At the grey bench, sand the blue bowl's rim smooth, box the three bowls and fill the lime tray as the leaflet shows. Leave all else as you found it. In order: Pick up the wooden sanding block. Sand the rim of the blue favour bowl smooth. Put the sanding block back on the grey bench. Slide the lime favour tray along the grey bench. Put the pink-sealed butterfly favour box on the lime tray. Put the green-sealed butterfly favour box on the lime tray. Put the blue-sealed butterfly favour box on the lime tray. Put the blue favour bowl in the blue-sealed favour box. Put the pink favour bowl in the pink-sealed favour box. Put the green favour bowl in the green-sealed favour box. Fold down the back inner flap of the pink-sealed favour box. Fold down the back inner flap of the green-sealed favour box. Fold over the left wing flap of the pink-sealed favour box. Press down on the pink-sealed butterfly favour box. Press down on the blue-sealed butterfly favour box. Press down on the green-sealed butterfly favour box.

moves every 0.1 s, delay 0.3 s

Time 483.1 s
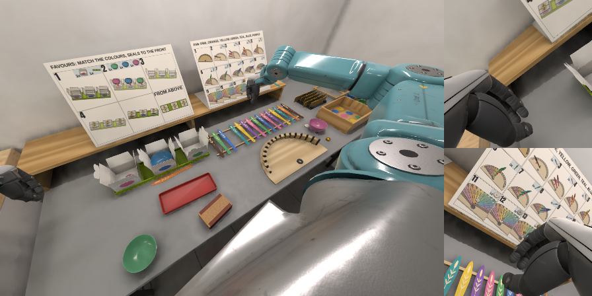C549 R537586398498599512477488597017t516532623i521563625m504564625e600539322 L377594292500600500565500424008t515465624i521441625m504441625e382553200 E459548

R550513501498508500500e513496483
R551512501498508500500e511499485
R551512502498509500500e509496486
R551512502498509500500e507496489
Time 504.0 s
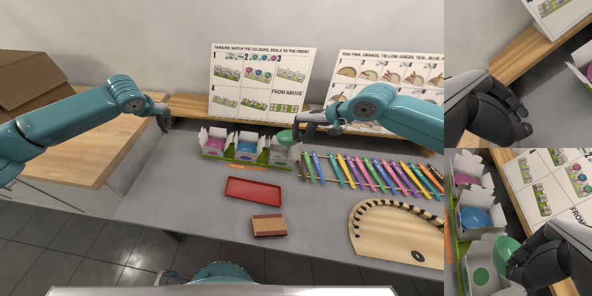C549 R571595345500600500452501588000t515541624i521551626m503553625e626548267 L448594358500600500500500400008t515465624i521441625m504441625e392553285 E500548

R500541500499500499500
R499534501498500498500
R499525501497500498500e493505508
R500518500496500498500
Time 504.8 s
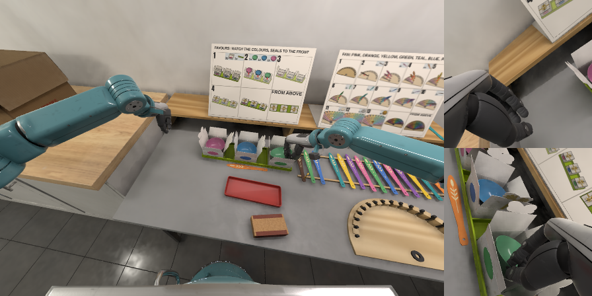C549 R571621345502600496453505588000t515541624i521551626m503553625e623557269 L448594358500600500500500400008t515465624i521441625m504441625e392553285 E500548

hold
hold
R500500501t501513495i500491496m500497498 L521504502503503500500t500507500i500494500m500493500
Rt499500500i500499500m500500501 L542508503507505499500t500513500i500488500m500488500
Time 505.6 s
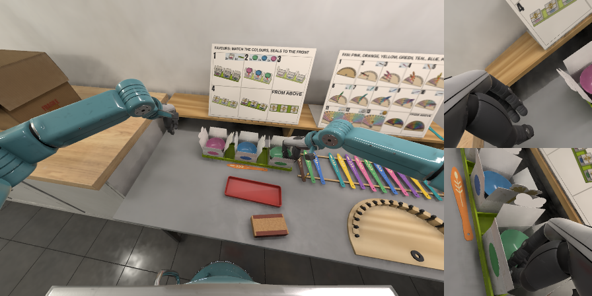C549 R571625345505600491453510588000t514538624i521551626m504553625e621558271 L456596359501600504496504400020t515471624i521436625m504435625e397555288 E500548

Rt501498499i500506499m500503500 L552509504509506499500t500517500i500483500m500482500
R500497501t501498499i500507499 L549509503508506499500t500518499i500486500m500482500
R500491500t500499500i500509500m500502500 L530505501505504500500t500514499i500491500m500486500
R500481500i500504500 L511502500502502500500i500493499m500492500
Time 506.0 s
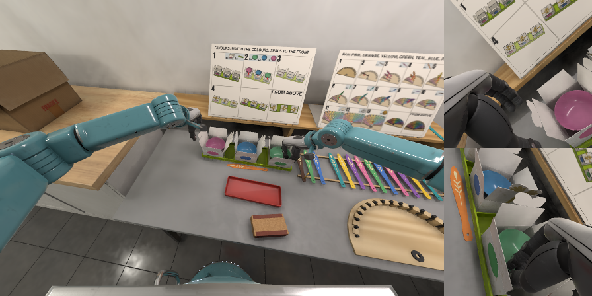C549 R571625345505599491453510588003t514535625i520551626m504556625e620558271 L478600361503599517487517402065t515493624i521413625m504413625e409560294 E500548

R500467499503500502500i500501500 Li500496499
R500455499506500503500t500501500
R500456499507504503500i501500500
R498464499507508503500
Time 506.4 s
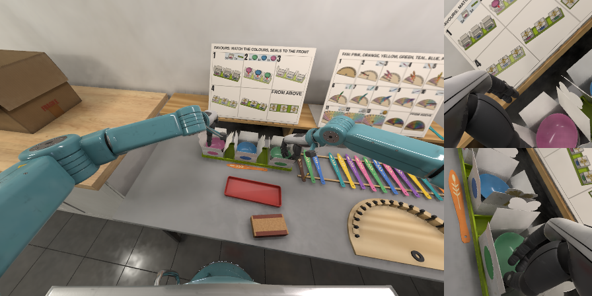C549 R571621346505600491453510588010t515534624i520560626m504558625e621557271 L492602362504597524481524405096t515512623i521397625m504394625e418563296 E500548

R497478499507512502500
R496489500507515501500m500501500
R496496500506517501500
R495499501506517501500
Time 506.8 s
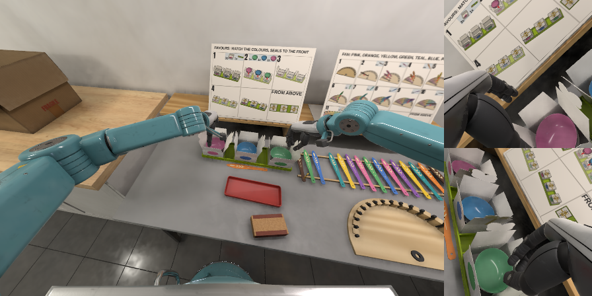C549 R570604346501600501458499591009t515535624i521559625m504558625e625552267 L492602362505597524481524405096t515512623i521395624m504394625e418564296 E500548

R495501501506517501500e497504504
R495502500506517501500
R495502500507517501500
R494502500506517501500
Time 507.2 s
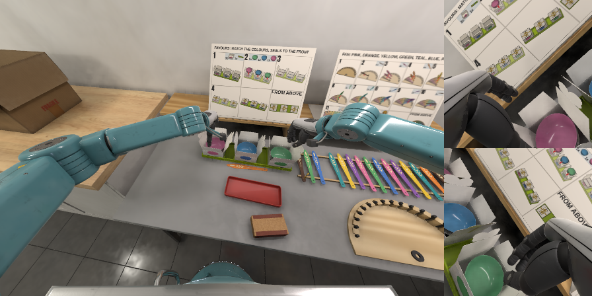C549 R569601346500599510480490597009t515535624i521559625m504559625e625553266 L492602362505597524481524405096t515512623i521395624m504394625e418564296 E500548

R494502501506517501500
R495502501506516501500
R497501501504510501500
R499500500501504500500
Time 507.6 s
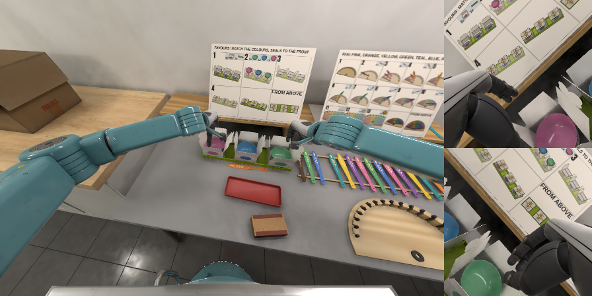C549 R567602347502598519505481598009t515535624i521559625m504559625e623556268 L492602362505597524481524405096t515512623i521395624m504394625e417564296 E500548

hold
hold
hold
R500503499t500493500i500507500m500507500 L500519500e501506498
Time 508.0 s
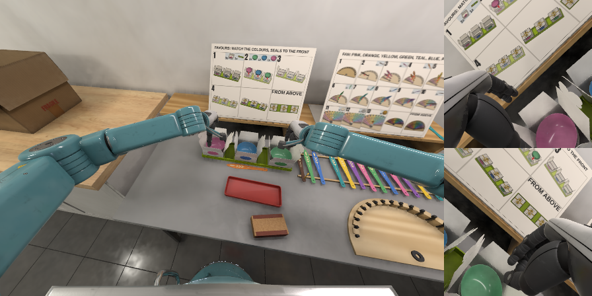C549 R566602347505597524520476595009t515535624i521559625m504559625e620559271 L492602362505597524481524405096t515512623i521395624m504394625e418564296 E500548

R500505499t500488500i500512500m500512500 L501535503e503514495
R500506499t500483500i500516500m500515500 L503533514e511512499
R500506499t500482500i500517500m500517500 L506519526
R500507498t500482500i500518500m500518500 L507511531
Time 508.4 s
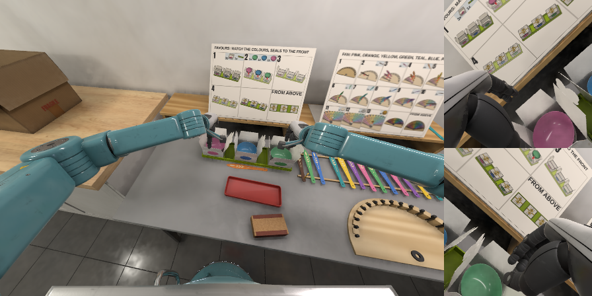C549 R565602347505597524520476595012t515534624i521560625m504561625e620559271 L492605362504597524481524405096t515512623i521394624m504394625e418564296 E500548

R500507498t500482500i500518500m500518500 L506510530
R500506499t501483501i500518500m500518501 L504513523501501499500
R500506499500499500500t501485500i500514500m500517500 L503516515
R500506499t500487498i500509499m500513500 L501511507
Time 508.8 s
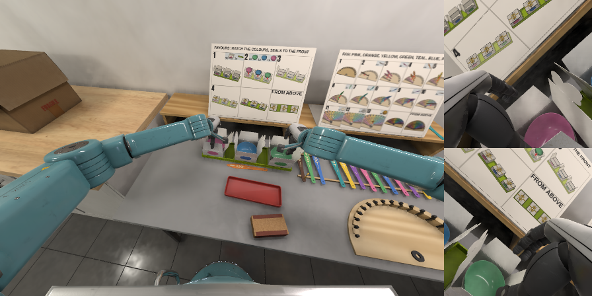C549 R565605346505597524520476595054t515513624i521582625m504582625e620560271 L494615371504597523481524405096t515512623i521394624m504394625e425567297 E500548

R501508500t500492498i500506498 L500503501499500501500
R502515511 L499497496494500502500
R504521523 L498494490488500502500
R506519531e489504512 L496493481485500503500
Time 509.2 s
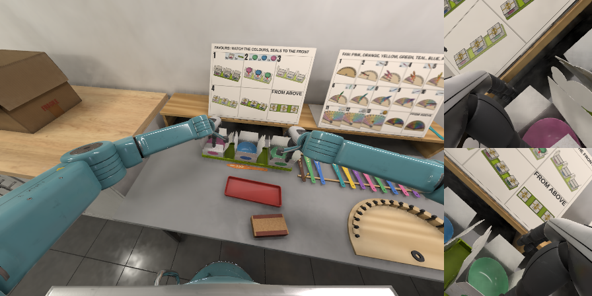C549 R566608346505597524519476595096t515491624i521602626m504605625e620561270 L495620377505597524480524405096t515512623i521394624m504395626e431569297 E500548

R507513534 L495495473486500503500e491489503
R505514528 L494500469490500502500e485495499
R503517518 L493507470494500501500
R502512508 L495514477
